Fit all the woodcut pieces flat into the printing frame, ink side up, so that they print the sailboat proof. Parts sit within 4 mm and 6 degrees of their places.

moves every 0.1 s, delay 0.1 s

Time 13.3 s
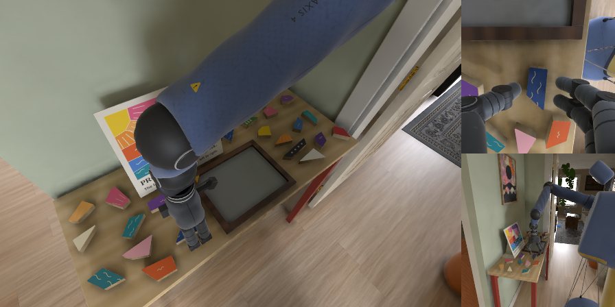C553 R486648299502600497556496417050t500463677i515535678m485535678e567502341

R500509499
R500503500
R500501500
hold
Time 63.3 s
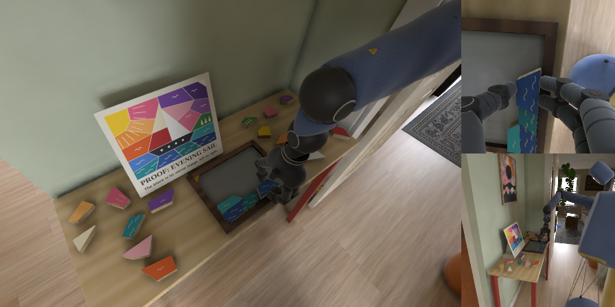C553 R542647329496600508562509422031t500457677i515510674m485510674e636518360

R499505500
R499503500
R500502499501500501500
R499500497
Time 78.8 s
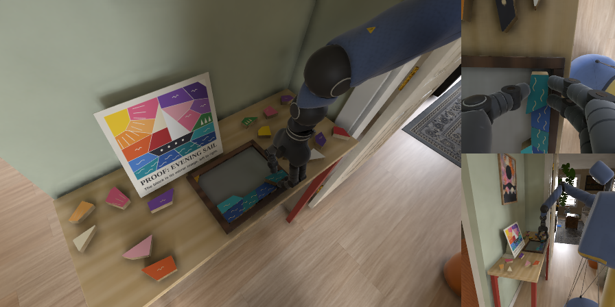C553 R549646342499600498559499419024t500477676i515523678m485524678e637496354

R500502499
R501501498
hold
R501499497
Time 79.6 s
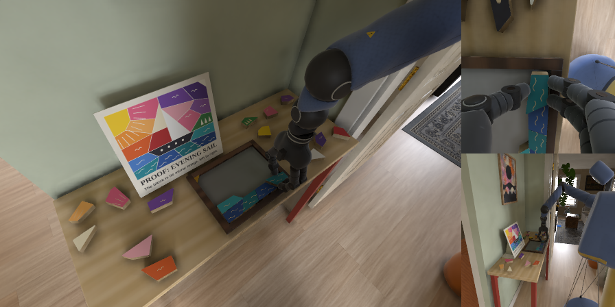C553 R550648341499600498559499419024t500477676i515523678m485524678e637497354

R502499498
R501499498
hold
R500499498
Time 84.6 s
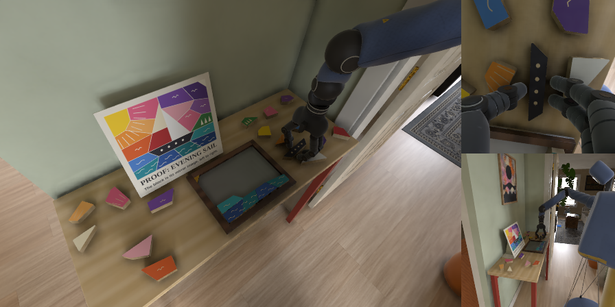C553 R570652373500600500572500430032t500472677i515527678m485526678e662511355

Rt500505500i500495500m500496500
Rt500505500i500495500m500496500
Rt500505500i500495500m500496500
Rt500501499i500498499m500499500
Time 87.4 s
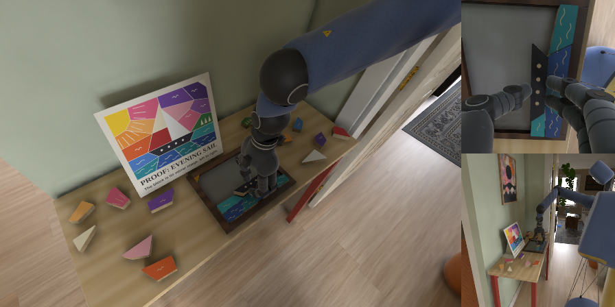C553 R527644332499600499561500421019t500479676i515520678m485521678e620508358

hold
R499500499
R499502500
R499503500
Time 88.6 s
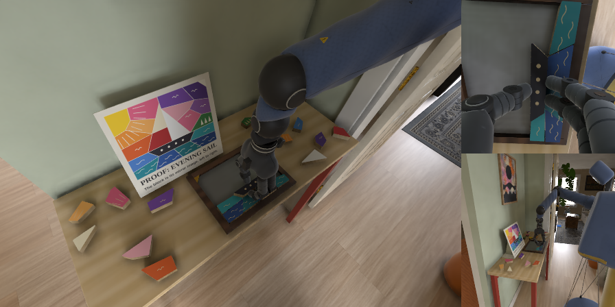C553 R527647332499600499561500421019t500479676i515520678m485521678e620510359

hold
hold
Rt500504499i500497499m500497499
Rt500499500i500499500m500499500
Rt500499500i500502500m500502500
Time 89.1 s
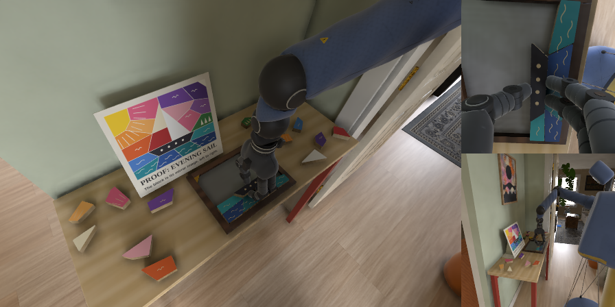C553 R527647332499600499561500421019t500479677i515520678m485521678e620510359

Rt500498500i500503500m500503500
Rt500497500i500505500m500505500
Rm500503500
Ri500504500m500501500
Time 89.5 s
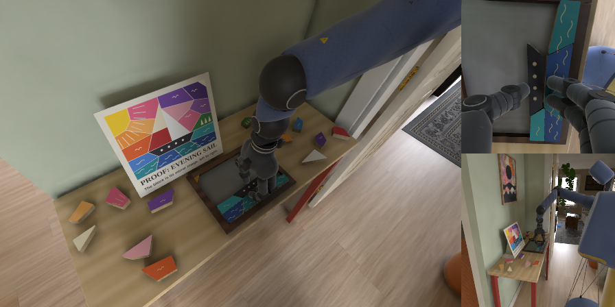C553 R527647332499600499561500421026t500475677i515523677m485525678e620510359

hold
hold
Ri500502501
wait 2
R500490499
R501481500501501500500
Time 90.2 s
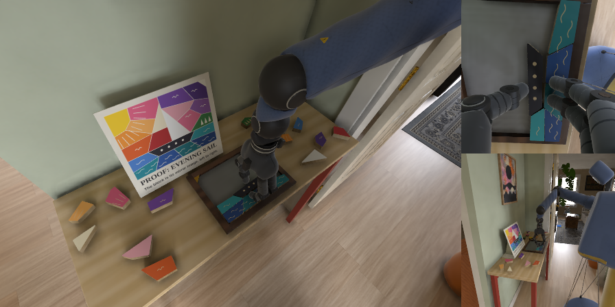C553 R527647332499600499561500421029t500474677i515526678m485525678e620510359

R504479506501507500500t500499500i500499500
R508481511500513500500i500499500m500501500e518491497
R510486515500516500500t500499500e519495498
R510491516500517500500e518500500
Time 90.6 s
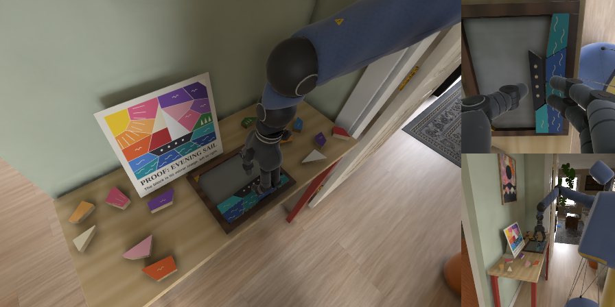C553 R529639335499600500552501415029t500473677i515526678m485525678e625505357

R510496516500518500500e516503501
R511497516500518499500
R512498516500518499500
R512498516500518500500
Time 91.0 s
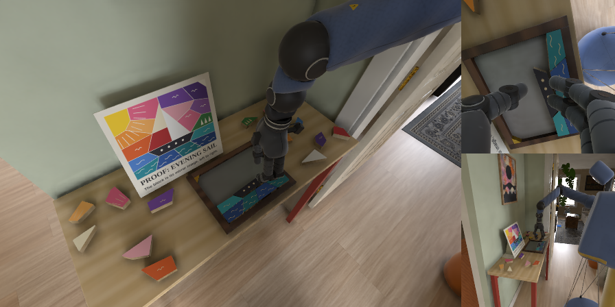C553 R534636342499600500528500404030t500473677i515526678m485526678e632505357

R512499516500518500500
R511498516501518500500
R511498515501518500500
R511499515500518499500e513503500
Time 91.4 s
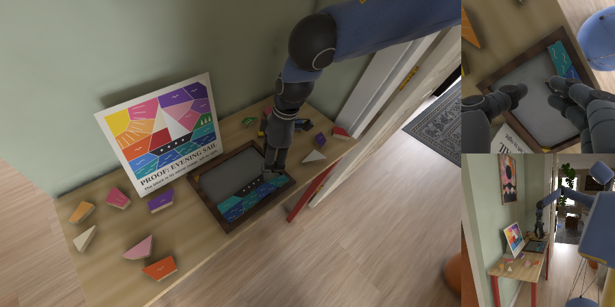C553 R540636350499600500500500400030t500473677i515526678m485526678e640508358

R512500516500517499500e512503499
R511499517500517500500e513505500
R512499516500518500500e514506500
R512498516501518499500
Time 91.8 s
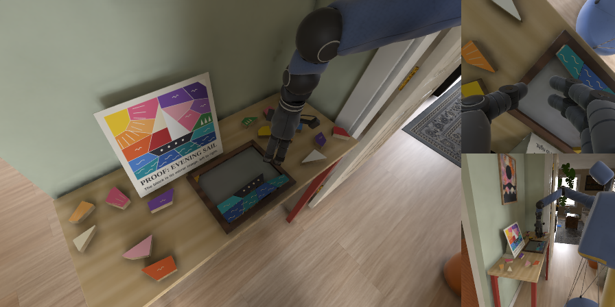C553 R545637358499600500473500404030t500473677i515526678m485526678e646509357

R511499516501518499500
R510498516500518500500
R511499516500518500500
R512499516500518500500
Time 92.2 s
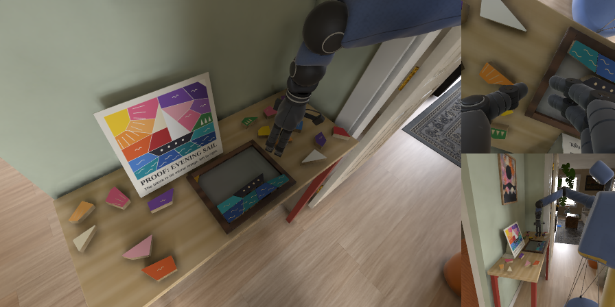C553 R550636366499600500447500415030t500473677i515526678m485526678e651511357

R511499515500518500500
R511499516501518500500e509504499
R511498517501518499500
R510497516500518499500
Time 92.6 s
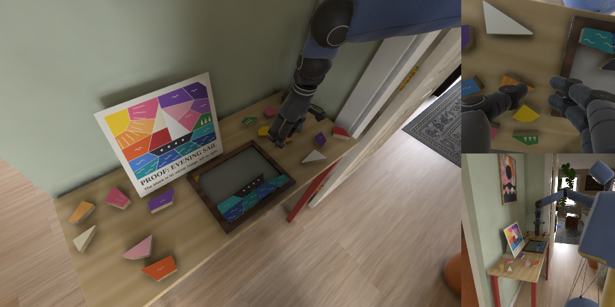C553 R556637373499600500426500433030t500473677i515526678m485526678e656513357

R510498517500518500500
R510499516500517500500
R512499516501518500500
R512499515501518500500e507503498
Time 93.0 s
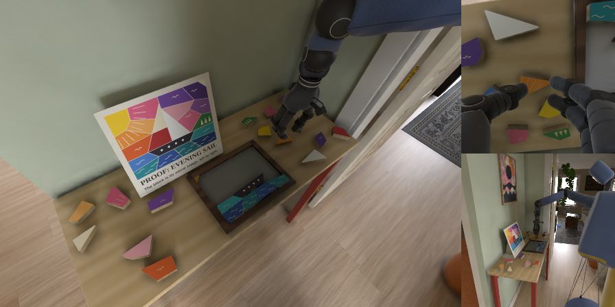C553 R560636381500600500410500456030t500473677i515526678m485526678e660515357

R512499516500518500500e504495497
R511498517500518500500e501491498
R512498517500518499500e502495499
R512500517501518500500e504504500
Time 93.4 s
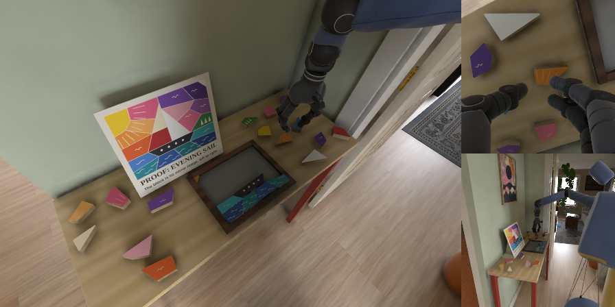C553 R566636389500600500402500483030t500473677i515526678m485526678e662513355

R512502516501518500500
R512500517500518500500
R511501516500517500500
R510503515501518500500
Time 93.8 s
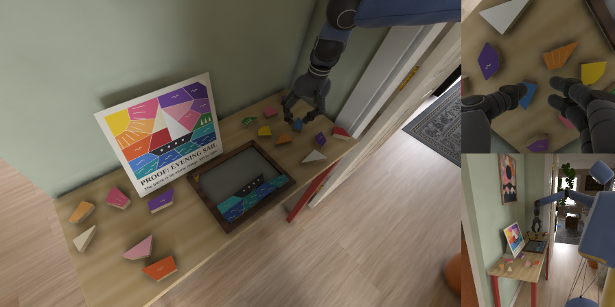C553 R571637397500600500401500511030t500473677i515526678m485526678e665515355

R509505514501517499500
R509507513500515500500
R506511508500510500500e500510502
R504514502501505500500e499509502
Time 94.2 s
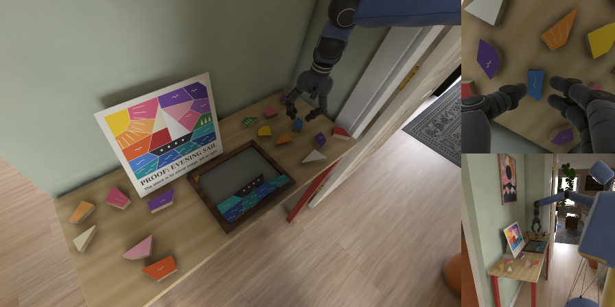C553 R576641405500600499407500538030t500473677i515526678m485526678e666520356

R500509499
hold
R500499499500500500500
hold
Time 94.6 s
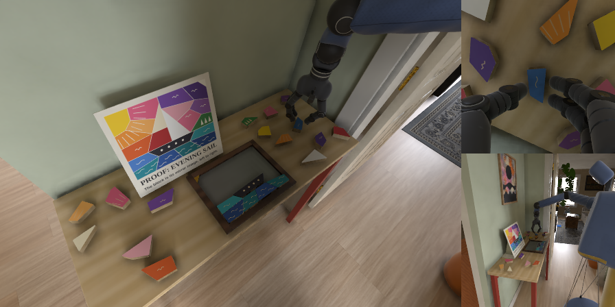C553 R577644405500600500408500540030t500473677i515526678m485526678e666521356

Rt500496500i500504500m500504500
R500500499t500494500i500506500m500506500
R501503499
R500506499
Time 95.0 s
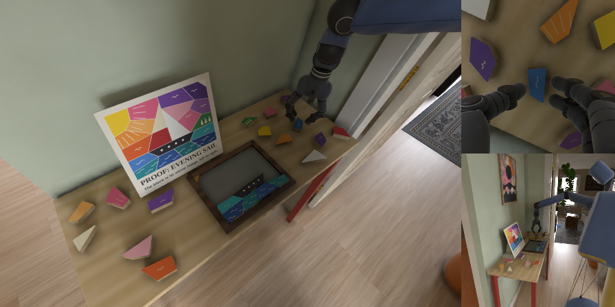C553 R577645405500600500408500540037t500470677i515529678m485529678e667521356

R499508499
R499509499
R499509499
R499507499
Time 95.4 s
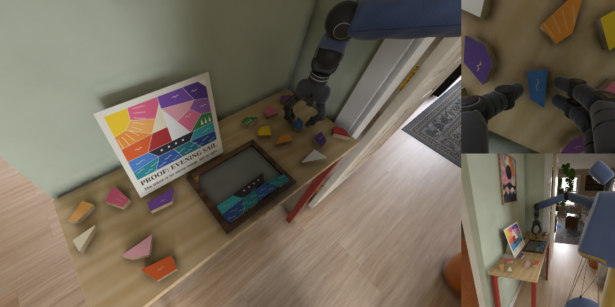C553 R577649405500600500408500540042t500467677i515531678m485532678e666524357

R500505499
hold
hold
R499498499
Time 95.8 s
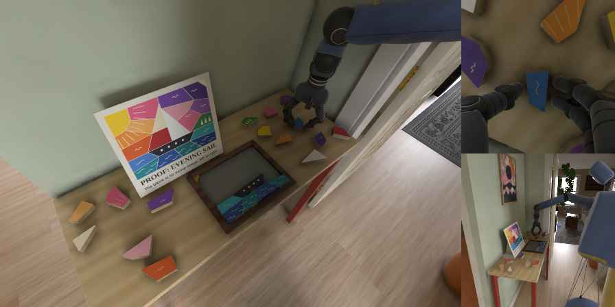C553 R577652406500600500408500540042t500467677i515531678m485532678e666526357

hold
Rt500505500i500496500m500496500
Rt500506500i500495500
Rt500506500i500495500m500496500
Rt500506500i500495500m500496500
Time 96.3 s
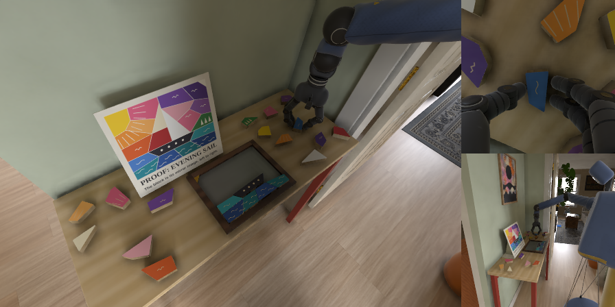C553 R577652406500600500408500540034t500472677i515528678m485529678e666526357

Rt500506500i500495500m500496500
Rt500506500i500495500m500496500
Rt500500499i500500499m500496500
Rt500503499i500497499m500499500
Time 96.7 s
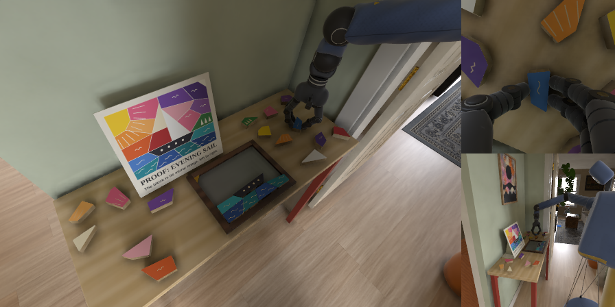C553 R577651406500600500408500540026t500476678i515525679m485525678e666526357

Rt500507497i500495498m500497499
Rt500510497i500493498m500496498
Rm500495498
R499497499i500493498
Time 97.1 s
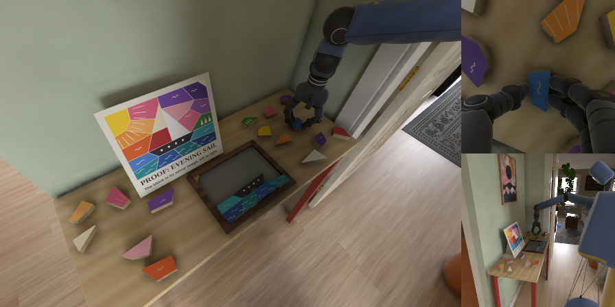C553 R577652406500600500408500540025t500477677i515525678m485525678e666526357

R499489499
R500480499500499500500
R498475494500494500500e499485497
R495476488500489499500
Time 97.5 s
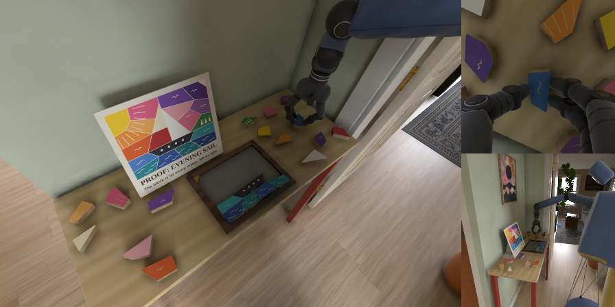C553 R577646405500600500408500538025t500478677i515525678m485525678e667524356

R492481485500485499500
R491488484500483500500
R491495484499482500500
R491497485499482500500
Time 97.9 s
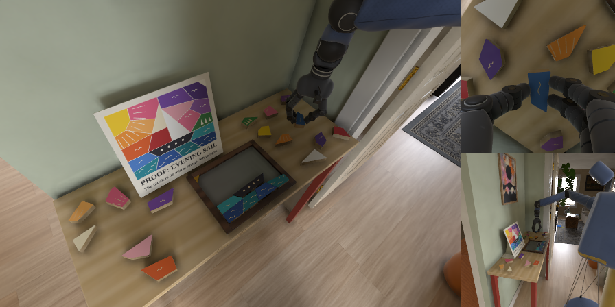C553 R574640399500600500401500516025t500478677i515525678m485525678e666517355

R491498485500482500500
R492498485500482500500e496495501
R491498484500482500500e495494501
R490498484500482500500e495496500
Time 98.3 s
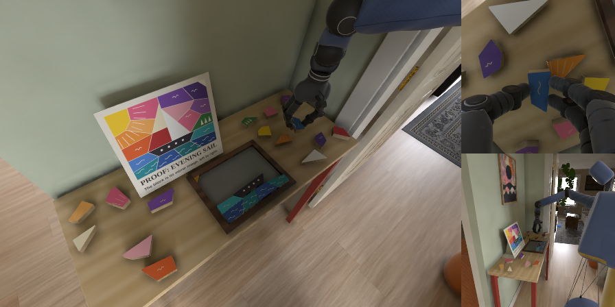C553 R571639393500600500401500488025t500478677i515525678m485525678e665515355

R491500483500482500500e495498500
R491499484500482500500
R491498484500482500500
R491498483499482500500
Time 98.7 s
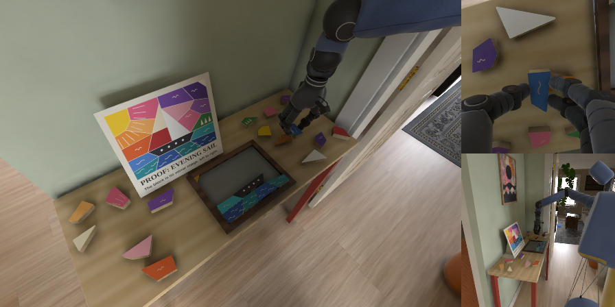C553 R567640386500600500408500460025t500478677i515525678m485525678e662512355

R491497483499483500500
R492498482500483500500
R492499483500482500500e495496500
R492499484500482501500e494495500
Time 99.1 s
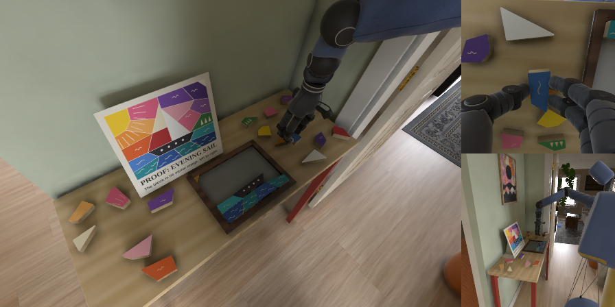C553 R564640379500600500422500437025t500478677i515525678m485525678e660511355

R491499484500482501500
R492499484500482500500
R491499484500482500500
R490498484500482500500
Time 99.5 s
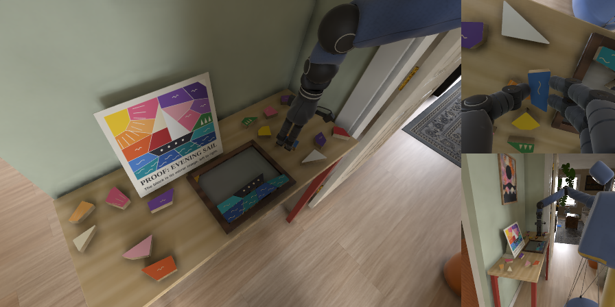C553 R560640372500600500443500418025t500478677i515525678m485525678e658508355

R490498484500482500500
R490498485499482500500e491495501
R491498485499482500500
R492498485500482500500
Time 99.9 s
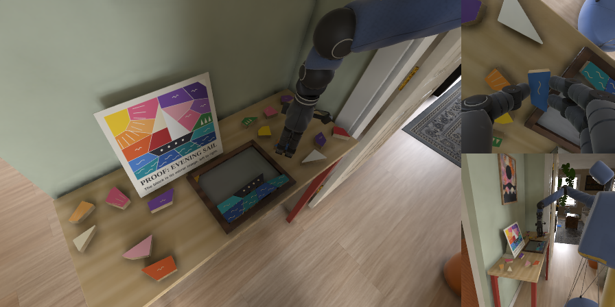C553 R556639366500600499468499405025t500478677i515525678m485525678e653506355

R491499484500482500500
R491500484500483500500
R491500484500482500500
R491499484500482500500e491496500
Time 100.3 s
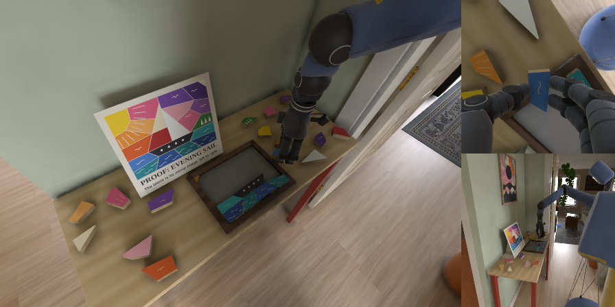C553 R553640359500600499495499400025t500478677i515525678m485525678e649504355

R491499483500482501500e490495499
R491499483500482500500
R491499484500482500500
R491500484499483500500
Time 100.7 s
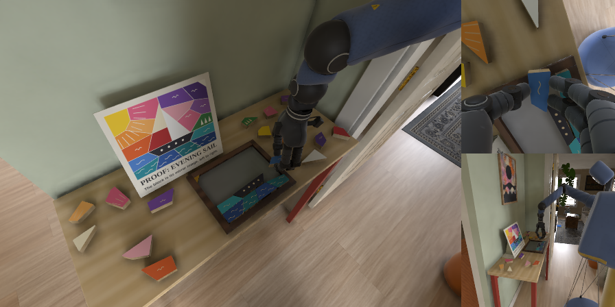C553 R549640352500600500523500403025t500478677i515525678m485525678e644501355

R492502486499483500500
R492503488500484500500
R493506490500488500500
R496508493500493500500
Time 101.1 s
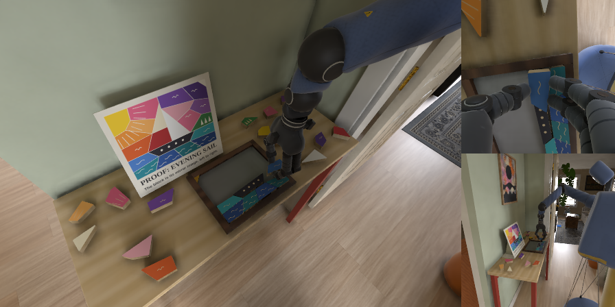C553 R546642347500600499546499411025t500478677i515525678m485525678e639501355

R498506497
hold
hold
hold
R500500499t500507498i500494498
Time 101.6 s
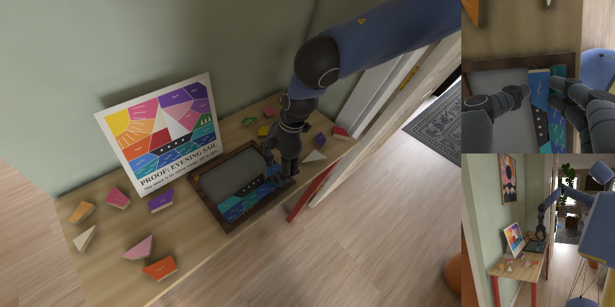C553 R545644346500600499550499413025t500478677i515525678m485525678e638502356

R500502499t500505499i500495499m500496499
R500504499t500504499
R500505499i500496499m500497499e499503501
R500504499t500504499
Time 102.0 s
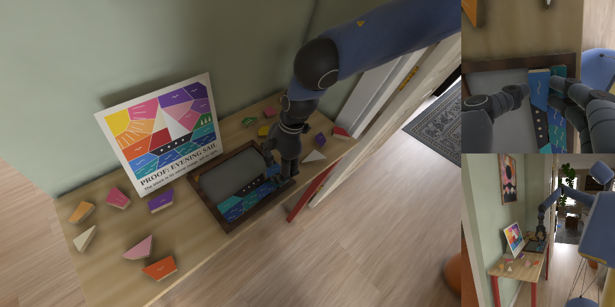C553 R545645346500600499550499413025t500477677i515525678m485525678e638503357

R500502499m500498499
Rt500503499i500497499
hold
R500500498m500498500
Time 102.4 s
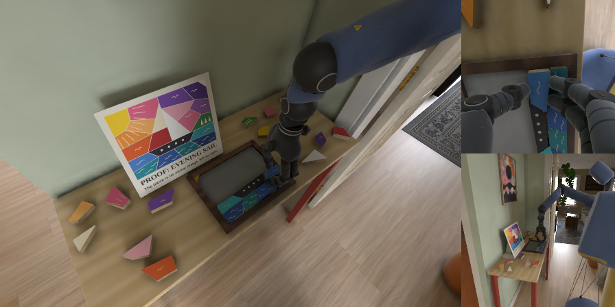C553 R546647346500600499550499413025t500477677i515524678m485525677e637504357

hold
Ri500498500
Rm500499500
R499500498
hold
